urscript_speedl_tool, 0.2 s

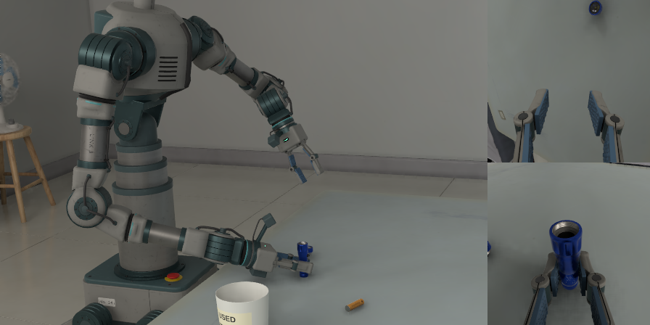R 106 696 1826, 92 33 20, 21 1 -98, 20. L 146 536 2080, 42 87 -27, -75 50 43, 48. Camera 725, -1 23 97, 100 6 0

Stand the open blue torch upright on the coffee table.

speedl(in_tool([-0.003, 0.001, 0.002, -0.01, -0.03, -0.03]), a=5) # right
rq_move(114) # right
speedl(in_tool([0.000, 0.000, 0.000, 0.00, 0.00, 0.00]), a=5) # left
rq_move(129) # left
